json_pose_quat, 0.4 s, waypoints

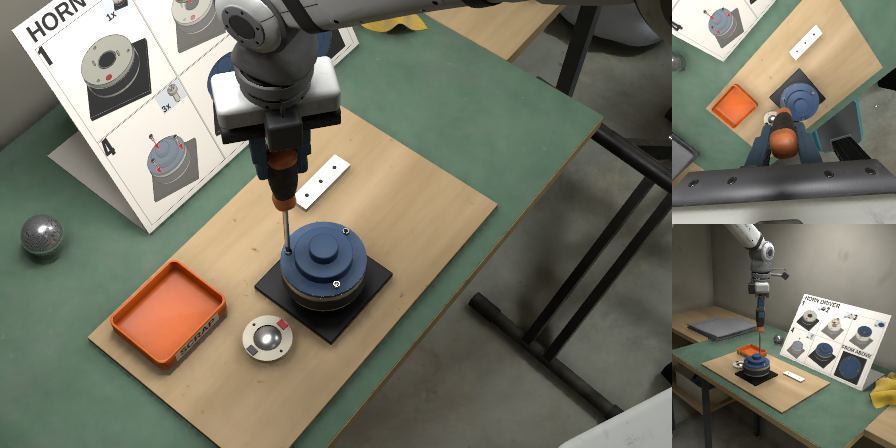R 522 289 249, 0 0 -100, -24 -97 0, 29. Camera 0 494 1014, 48 -24 -84, -45 -89 1
{"arm": {"position": [0.522, 0.289, 0.249], "rotation": [0.001, 0.993, -0.121, 0.001], "gripper": 0.029}}

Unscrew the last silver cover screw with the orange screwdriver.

{"arm": {"position": [0.522, 0.289, 0.254], "rotation": [0.001, 0.999, 0.050, 0.001], "gripper": 0.000}}
